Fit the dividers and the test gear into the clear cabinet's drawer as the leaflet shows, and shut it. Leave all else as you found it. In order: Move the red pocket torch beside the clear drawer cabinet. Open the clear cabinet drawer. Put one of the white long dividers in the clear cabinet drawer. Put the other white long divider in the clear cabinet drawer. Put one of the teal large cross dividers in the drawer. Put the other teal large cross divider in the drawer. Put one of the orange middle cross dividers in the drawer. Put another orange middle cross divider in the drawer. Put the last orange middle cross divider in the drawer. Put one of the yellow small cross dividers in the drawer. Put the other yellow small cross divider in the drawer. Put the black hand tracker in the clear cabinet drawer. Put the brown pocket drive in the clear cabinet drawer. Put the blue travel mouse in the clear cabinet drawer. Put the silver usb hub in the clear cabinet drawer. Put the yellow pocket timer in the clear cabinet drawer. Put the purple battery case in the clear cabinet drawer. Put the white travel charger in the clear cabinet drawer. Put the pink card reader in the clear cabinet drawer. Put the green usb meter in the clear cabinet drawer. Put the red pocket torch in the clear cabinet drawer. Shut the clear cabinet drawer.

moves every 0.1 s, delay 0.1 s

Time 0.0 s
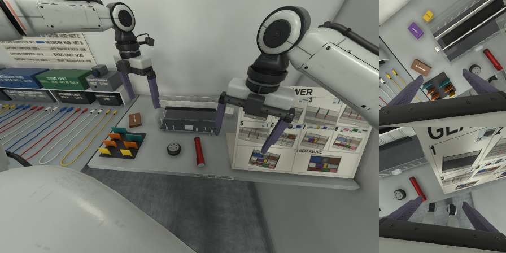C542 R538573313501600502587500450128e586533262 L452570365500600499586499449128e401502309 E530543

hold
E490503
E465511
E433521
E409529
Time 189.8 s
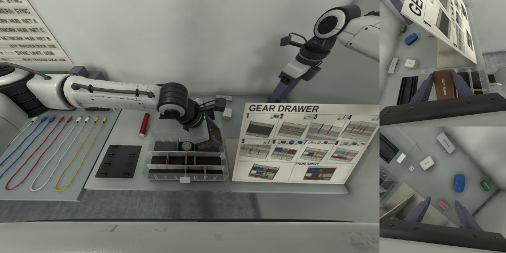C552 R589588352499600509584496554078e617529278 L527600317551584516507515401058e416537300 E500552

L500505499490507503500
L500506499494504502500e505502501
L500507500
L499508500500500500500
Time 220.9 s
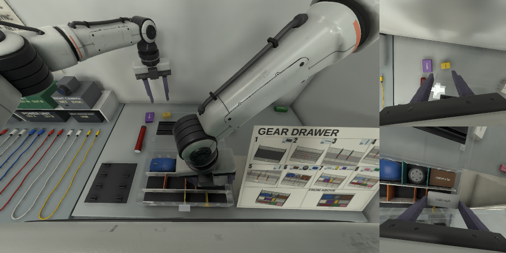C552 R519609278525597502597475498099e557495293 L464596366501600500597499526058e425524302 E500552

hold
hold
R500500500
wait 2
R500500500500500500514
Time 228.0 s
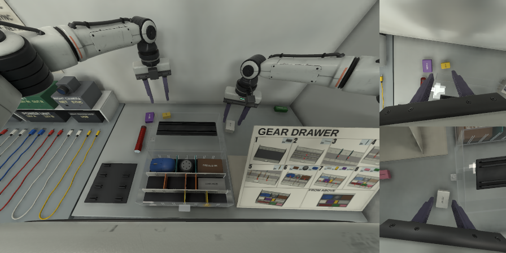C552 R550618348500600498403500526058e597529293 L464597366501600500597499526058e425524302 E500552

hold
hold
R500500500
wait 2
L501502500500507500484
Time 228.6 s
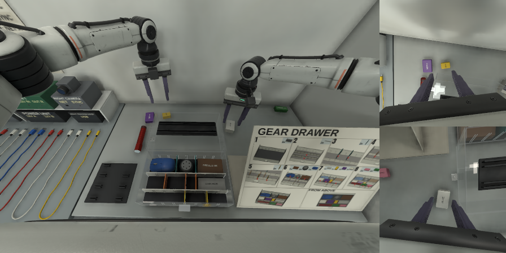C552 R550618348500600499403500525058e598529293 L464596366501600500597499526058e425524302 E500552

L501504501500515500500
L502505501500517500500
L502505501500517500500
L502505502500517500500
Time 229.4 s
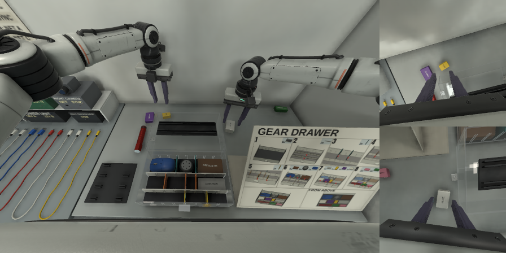C552 R550618348500600499403500525058e598529293 L466600367501600499599499485042e426528302 E500552

L502505501500517500500
L502505502501517500500
L502505502501516500500
L502505501500516500500e503500500
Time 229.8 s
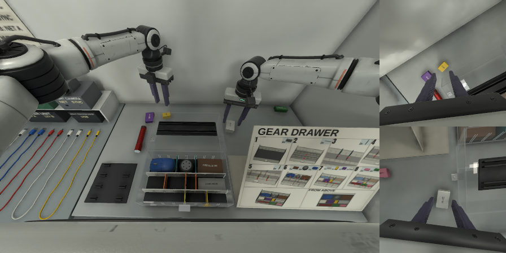C552 R550618348500600499403500525058e598529293 L467602368501600499590499457042e427530303 E500552

L502505501500517500500
L501504502500517500500
L501506501500517500500
L501509501500517500500
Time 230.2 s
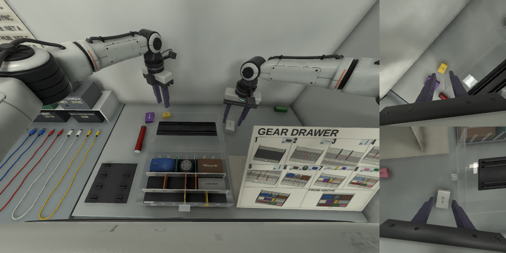C552 R550618348500600499403500525058e598529293 L468605368500600499576499435042e429531303 E500552

L501513501500517500500
L500515501500516500500
L500515501500516500500
L500515501500517500500
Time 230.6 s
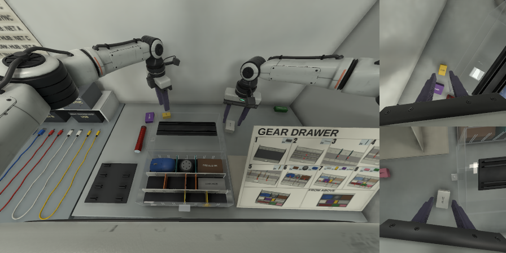C552 R550618348500600499403500525058e598529293 L469610368500600499556499417042e430534303 E500552

L500515501501517500500
L500515500501517500500
L500514500500515500500
L501508501500509500500
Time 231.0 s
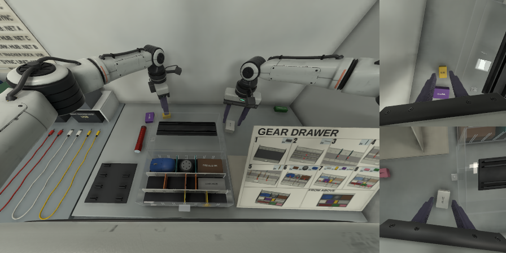C552 R550618348500600499403500525058e597529293 L469616369500600499536499407042e431538303 E500552

hold
L500500500
hold
hold
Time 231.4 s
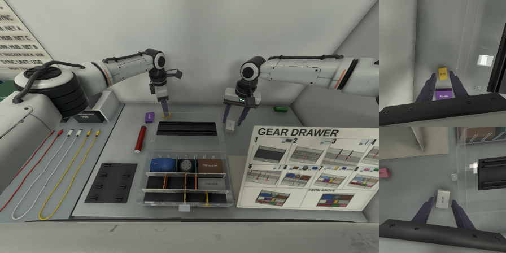C552 R550618348500600499403500525058e598529293 L469619369500600499525499403042e432539303 E500552

hold
L500507500
L500514500e504504500
L501515500
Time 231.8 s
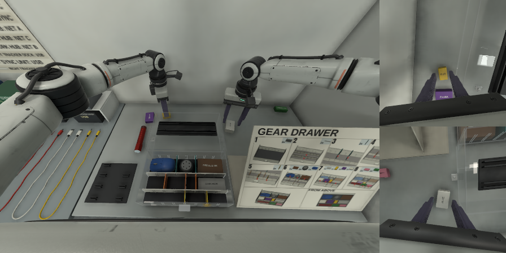C552 R550618348500600499403500525058e598529293 L469621369500600499525499403042e432540303 E500552

L501511500
hold
hold
L499500500
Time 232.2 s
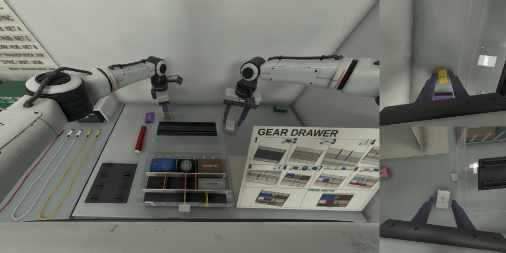C552 R550618348500600499403500525058e598530293 L469625368500600499525499403042e433542303 E500552

hold
L500500500
hold
L500500500500500500494
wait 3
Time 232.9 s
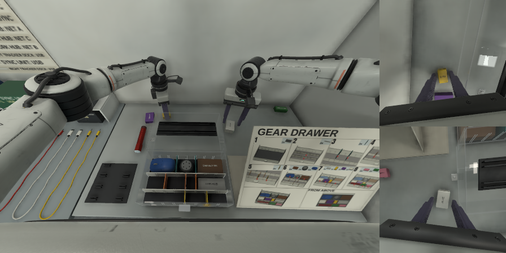C552 R550618348500600499403500525058e597530293 L469625368500600499525499403042e433542303 E500552

L500500500500500500494
hold
L500500500500500500494
hold
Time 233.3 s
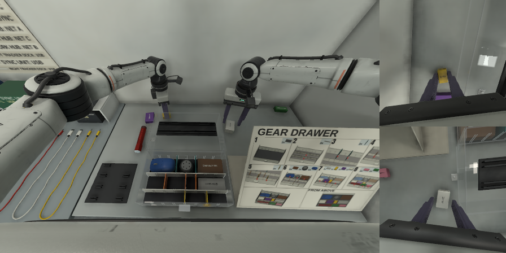C552 R550618348500600499403500525058e597530293 L469625368500600499525499403030e433542303 E500552

hold
hold
L500485500500500500494
L500471500
L500465498500497500500
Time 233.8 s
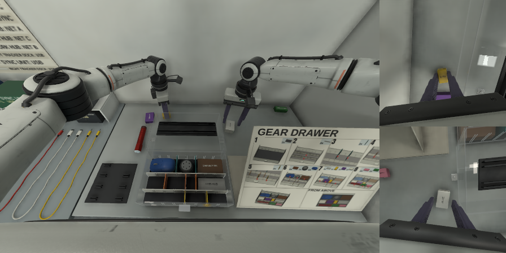C552 R550618348500600499403500525058e597530293 L469625368500600499525499403028e432541303 E500552

L501466495499493500500
L501468493499492500500
L503471490500492500500e489480498
L505476485500489500500
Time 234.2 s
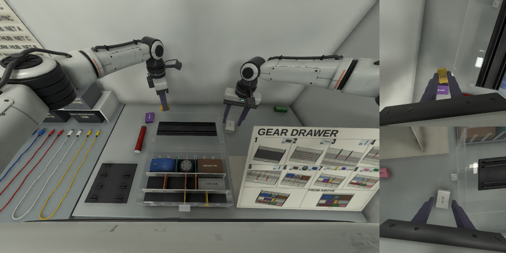C552 R550618348500600499403500525058e597530293 L470608367500600499533499406028e428533303 E500552

L507481480499486500500
L508486476499485500500
L510488474499485500500
L511490472499485500500
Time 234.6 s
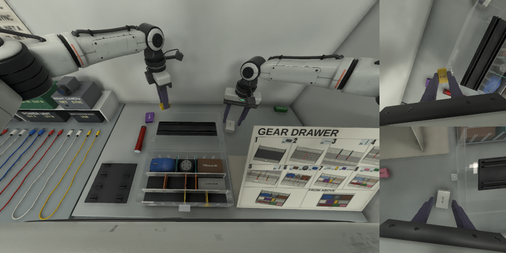C552 R550618348500600499403500525058e598529293 L472599359500600500551500414028e422526301 E500552

L511492471499485499500e489488495
L512495468499484499500
L514497465499483500500
L516499463499482500500
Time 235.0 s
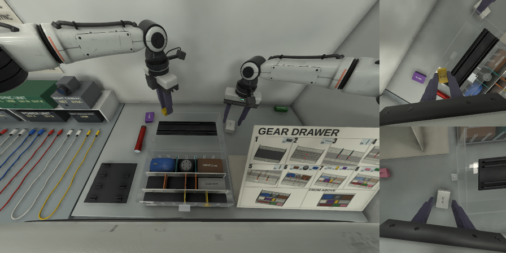C552 R550618348500600499403500525058e598529293 L476595348500600500567500426028e416521299 E500552

L516501462499482500500
L516502461499482500500
L517501461499482500500e502492499
L516501462500482499500
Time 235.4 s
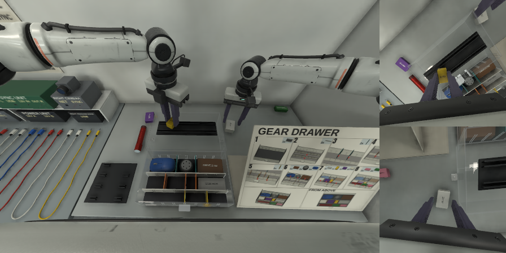C552 R550618348500600499403500525058e598529293 L484595329500600499587500450028e415519298 E500552

L516502462500483500500
L516502462499483500500
L516502462499482500500e511493502
L516503462499482499500
